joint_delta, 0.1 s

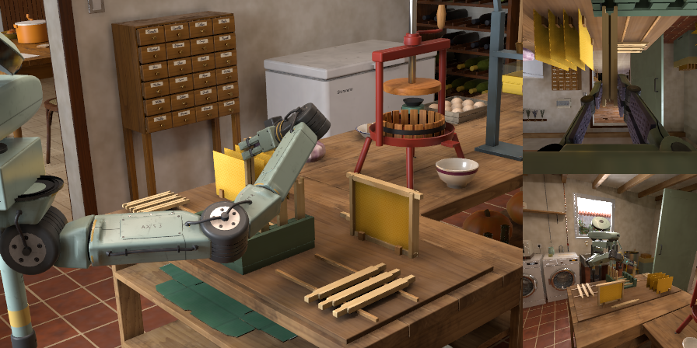R joints -5 84 -59 66 -51 82 123, 599 511 1049, -62 66 -42, -74 -68 1, 23. Torso joints 613. Base. Camera 783 -1308 1583, -8 95 -31, 100 7 -5

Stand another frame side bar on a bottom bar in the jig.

R501496498503498498497477 B500500500
